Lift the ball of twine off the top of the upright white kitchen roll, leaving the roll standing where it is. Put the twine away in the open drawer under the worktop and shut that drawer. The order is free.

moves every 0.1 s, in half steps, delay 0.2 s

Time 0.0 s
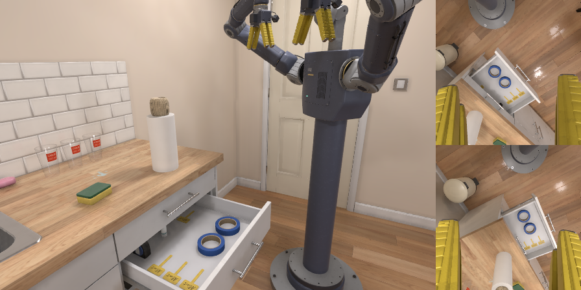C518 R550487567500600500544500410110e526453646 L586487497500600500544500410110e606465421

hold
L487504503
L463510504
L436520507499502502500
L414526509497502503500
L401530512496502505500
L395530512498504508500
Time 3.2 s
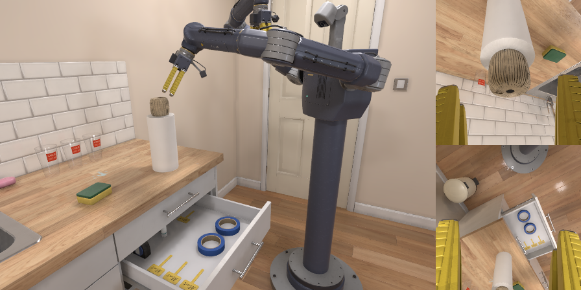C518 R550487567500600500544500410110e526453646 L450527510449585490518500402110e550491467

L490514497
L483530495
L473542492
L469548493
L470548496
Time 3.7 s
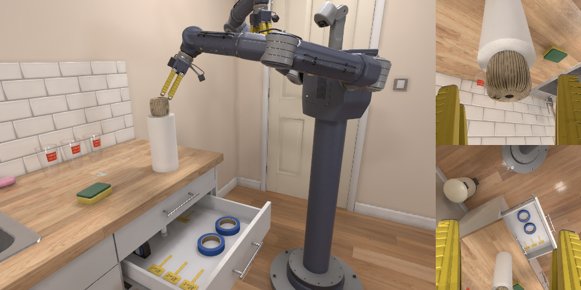C518 R550487567500600500544500410110e526453646 L446533509448585490518500402110e549495468

L473544494
L478534496
L485522500
L491512502
hold
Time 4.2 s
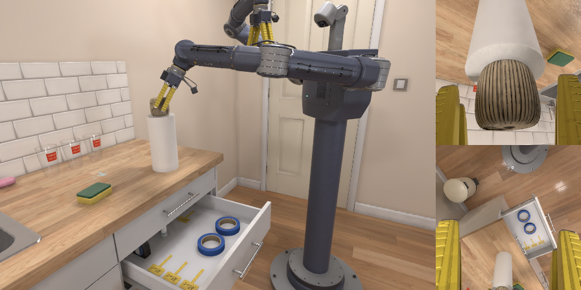C518 R550487567500600500544500410110e526453646 L440543508448585490518500402110e546502472

hold
hold
L500498500500500500460
L500498500500500500460
L500500500500500500460
hold
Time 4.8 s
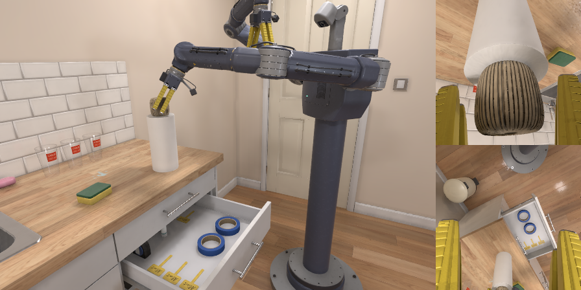C518 R550487567500600500544500410110e526453646 L439544508448585490518500402110e546502473

L500500500500500500460
L500500500500500500461
hold
hold
hold
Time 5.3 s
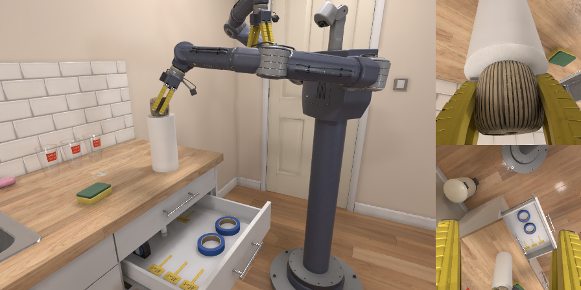C518 R550487567500600500544500410110e526453646 L439544508448585490518500402067e546502473

hold
hold
hold
L504478499
L511456497
L529448494
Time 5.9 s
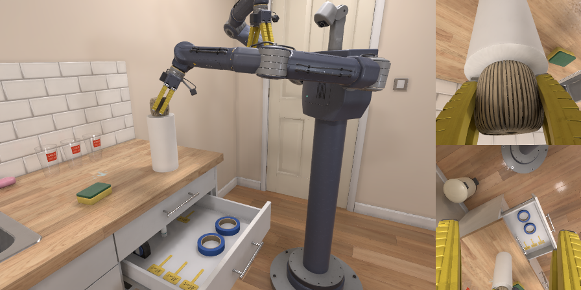C518 R550487567500600500544500410110e526453646 L439543508448585490518500402067e546501473

L548458493
L572480489500506500500
L587502485501510498500e544502411
L592524482502514499500
L588540483502518499500
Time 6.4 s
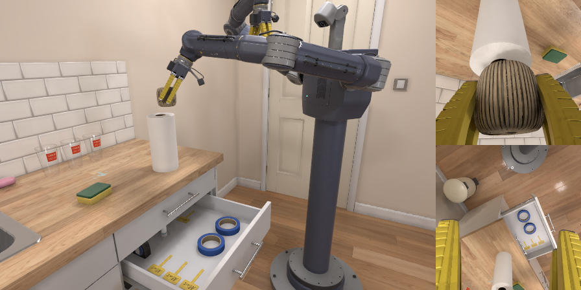C518 R550487567500600500544500410110e526453646 L452534506447584491515499401067e554495457

L587552485501520498500
L585560486501522496500
L578572489501522496500
L571580493501520498500e542558445
L568588494501518498500
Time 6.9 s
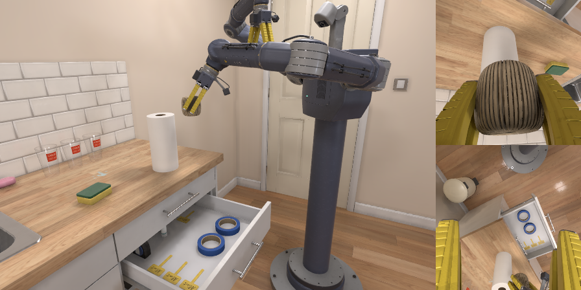C518 R550487567500600500544500410110e526453646 L476546502446584501498500400067e567504436

L564590493501518498500
L560592492500518500500
L556594493500518500500
L552592494501516498500
L545588496501516498500
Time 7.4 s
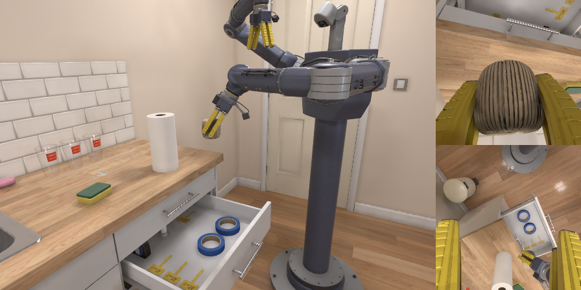C518 R550487567500600500544500410110e526453646 L494571500448585510481500402067e578521424

L536590498500514500500e531562486
L531598500500512500500
L524602503500510500500
L515600504500508500500
L509602507
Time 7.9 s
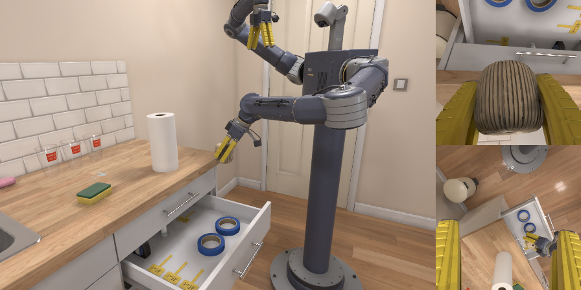C518 R550487567500600500544500410110e526453646 L504597499450585517468500405067e586537421

L503604511500502500500
L494600513
L486598515
L475588514
L471574513
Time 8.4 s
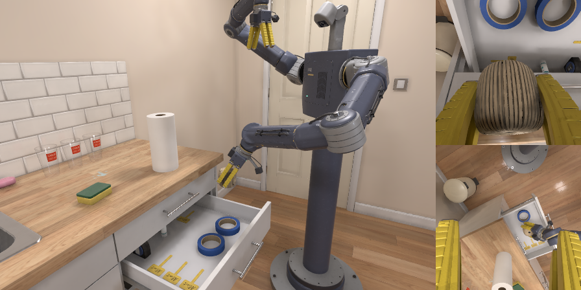C518 R550487567500600500544500410110e526453646 L505625502451585518465500406067e585554427

L471558513
L476544512
L488524507
hold
hold
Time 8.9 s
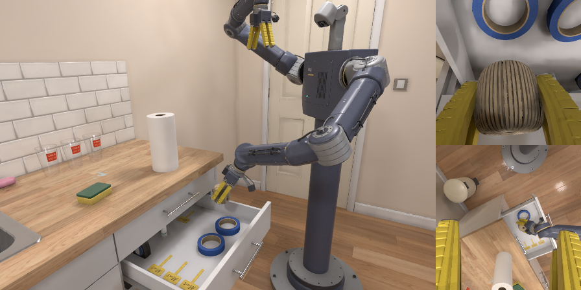C518 R550487567500600500544500410110e526453646 L498643505451585519465500406067e582563435

hold
L488516505
L475536508
L466554511e473516538
L459562511
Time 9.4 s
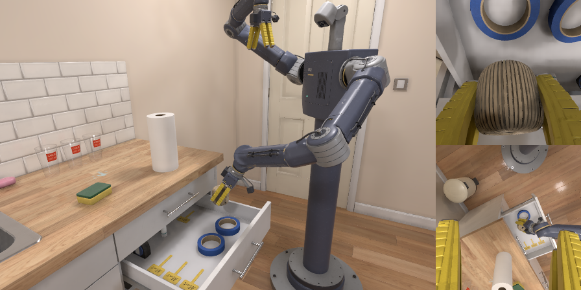C518 R550487567500600500544500410110e526453646 L496645506451585518465500406067e580565437

L454566516e467526557
L451568519e459520565
L451562518
L458556515e466516563
L471546513e470508554
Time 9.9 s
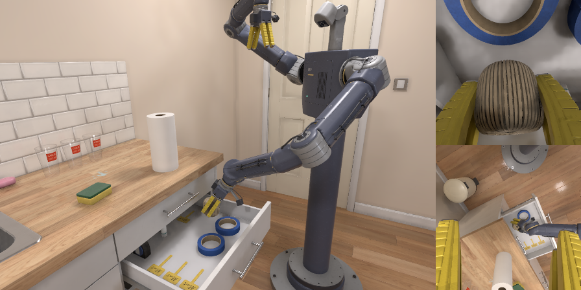C518 R550487567500600500544500410110e526453646 L484663510451585519465500406067e571571453

L483534510
L490526506
L495522503
hold
L500504500
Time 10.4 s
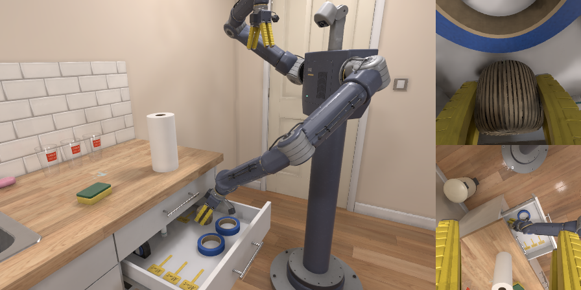C518 R550487567500600500544500410110e526453646 L478674513451585518465500406067e566574464

hold
hold
L500500500
hold
hold
hold
L500500500500500500531
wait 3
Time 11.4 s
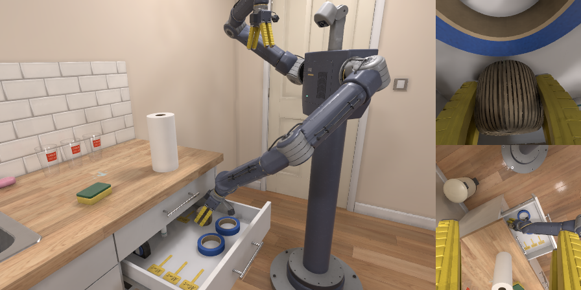C518 R550487567500600500544500410110e526453646 L478674513451585518465500406067e566574464

hold
hold
hold
hold
hold
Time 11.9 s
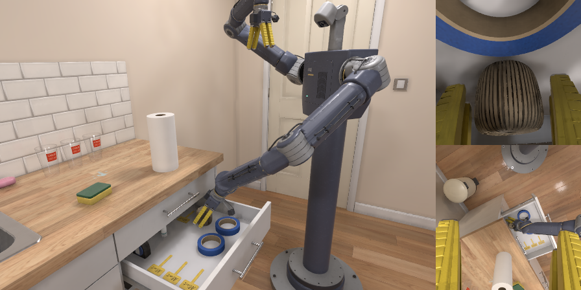C518 R550487567500600500544500410110e526453646 L478674513451585518465500406098e566574464

hold
L510484494
L522468488
L539454478
L558448471
L570446459501502498500
L578450453499504496500
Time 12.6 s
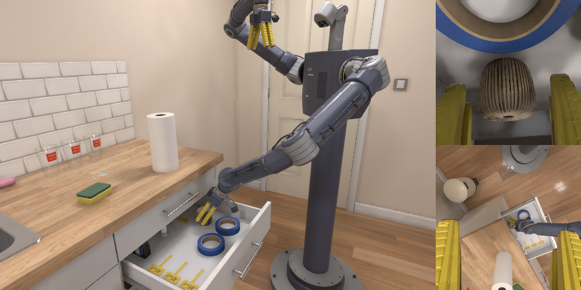C518 R550487567500600500544500410110e526453646 L484667510450585518465499406098e571569450

L581452454498504491500
L587454458497506487500
L587456462496508486500
L591462465494508484500
L594464462494508484500
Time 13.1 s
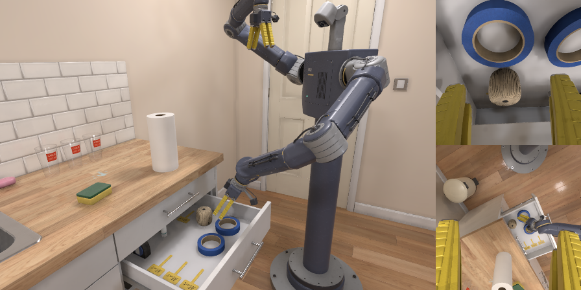C518 R550487567500600500544500410110e526453646 L506653498456588518462500408098e582555430

L596466461493508481500
L597476459493510481500
L597486459493510481500
L598502461491510481500
L595518466490510483500
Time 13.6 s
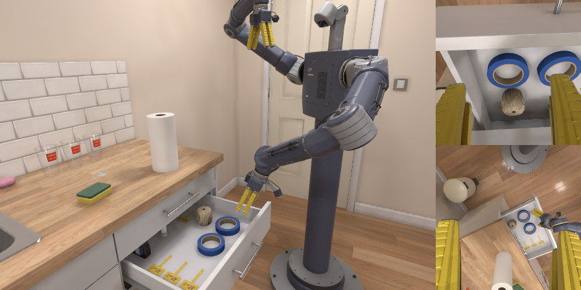C518 R550487567500600500544500410110e526453646 L532644487470594515455499411098e593542417

L577540476494506486500
L555558489496504491500
L528566504
L509568513
L500556515
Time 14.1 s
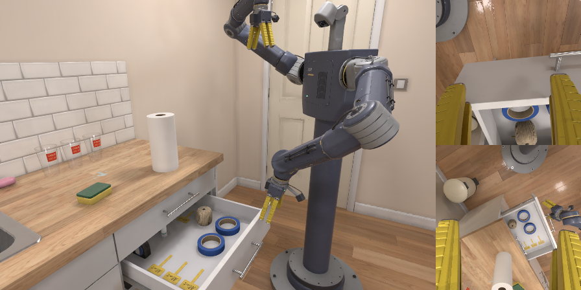C518 R550487567500600500544500410110e526453646 L552653481482598511449500414098e598546415

L498540514
L498520508
hold
hold
L500500500
